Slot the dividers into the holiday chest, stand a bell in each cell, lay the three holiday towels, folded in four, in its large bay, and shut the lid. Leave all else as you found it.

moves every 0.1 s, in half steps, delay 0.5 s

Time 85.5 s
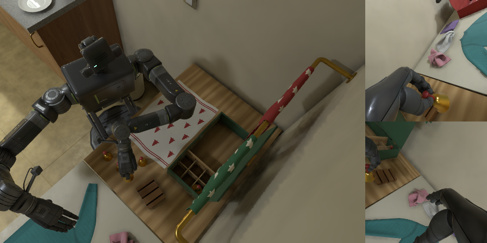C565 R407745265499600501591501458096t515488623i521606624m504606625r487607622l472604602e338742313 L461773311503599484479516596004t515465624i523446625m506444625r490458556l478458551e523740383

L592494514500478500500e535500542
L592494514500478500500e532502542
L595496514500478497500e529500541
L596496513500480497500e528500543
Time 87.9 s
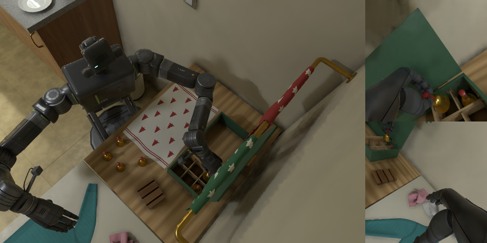C565 R408745265499600501591502458096t515488623i521606624m504606625r487607622l472604602e338742313 L555777314513599489425517564004t515465624i523446625m506444625r490457556l478458551e546745413

L497506506
L500510506
L501510504
L500510503
L499510501
L500510503
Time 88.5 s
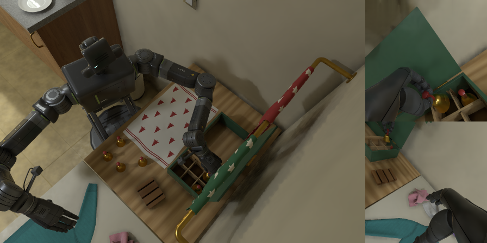C565 R407745265499600501591502458096t515488623i521606624m504606625r487607622l472604602e338742313 L555778314513599489425517564004t515465624i523446625m506444625r490457556l478458551e546746414

L500510503
L501510504e500500500
L500510503e500498500
L500510503
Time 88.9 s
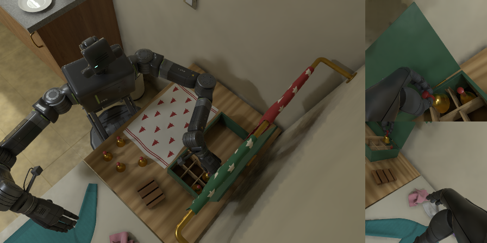C565 R408745265499600501591502458096t515488623i521606624m504606625r487607622l472604602e338742313 L555780314513599489425517564004t515465624i523446625m506444625r490457556l478458551e547747414

L500510503
L501510504
L500498503
L500496503t501490497
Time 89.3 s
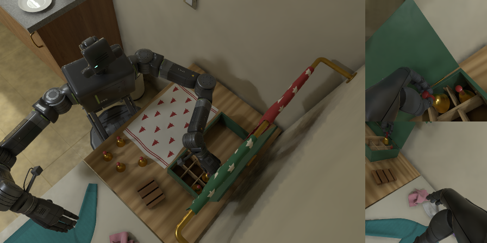C565 R408745265499600501591501458096t515488623i521606624m504606625r487607622l472604602e338742313 L555783314513599489425517564004t515465624i523446625m506444625r490457556l478458551e547747414

hold
hold
hold
hold
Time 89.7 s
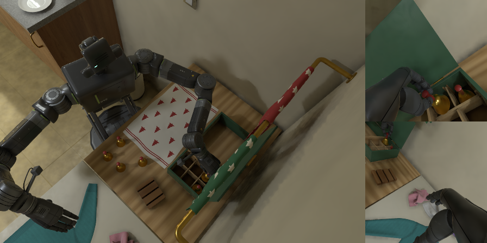C565 R407745265499600501591501458096t515488623i521606624m504606625r487607622l472604602e338742313 L555784314513599489425517564004t515464623i524446625m506444625r490457556l478458551e547748414

hold
L503502500499500501500
L506506497
L503508497
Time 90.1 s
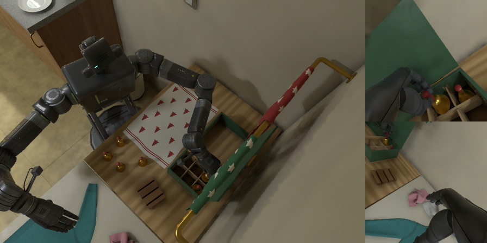C565 R408745265499600501591502458096t515488623i521606624m504606625r487607622l472604602e338742313 L555784314513599489425517564004t515464624i524446625m506444625r490457556l478458551e547748414

L501512501
L500498503
hold
hold
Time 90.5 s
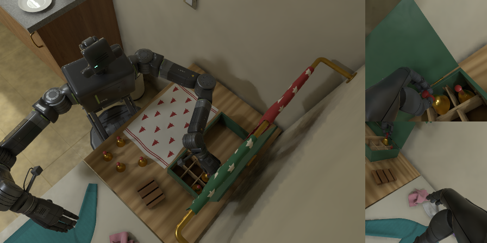C565 R407745265499600501591501458096t515488623i521606624m504606625r487607622l472604602e338742313 L555784314512599489425517564004t515464624i524446625m506444625r490457556l478458551e547748414

hold
L500498503
Li499507497m499508496
hold
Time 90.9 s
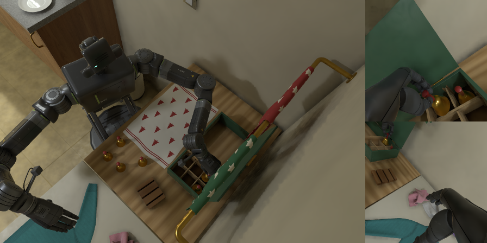C565 R407745265499600501591502458096t515488623i521606624m504606625r487607622l472604602e338742313 L556784314512599489425517564004t515464623i524445625m506443625r490457556l478458551e547748414

L501494501
L501490501
L501490501496500496500
L501494501493500493500t501490497i498504499
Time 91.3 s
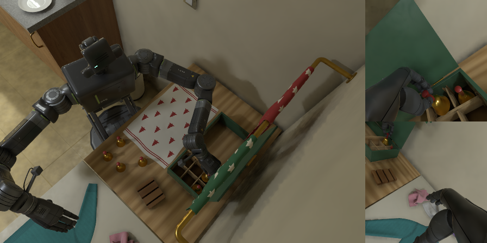C565 R407745265499600501591502458096t515488623i521606624m504606625r487607622l472604602e338742313 L555784314512599489425517564004t515464623i524446625m506444625r490457556l478458551e547748414

L500498503494500494500
L500500503497500497500
L499504501
L500506503
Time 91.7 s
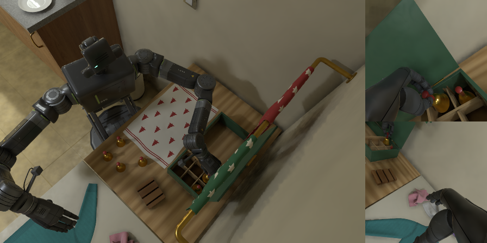C565 R408745265499600501591502458096t515488623i521606624m504606625r487607622l472604602e338742313 L556783313513598488425518564003t515464624i524448624m505444625r490457556l478458551e547748414

L500508503
L500508503
L500510503
L501510501
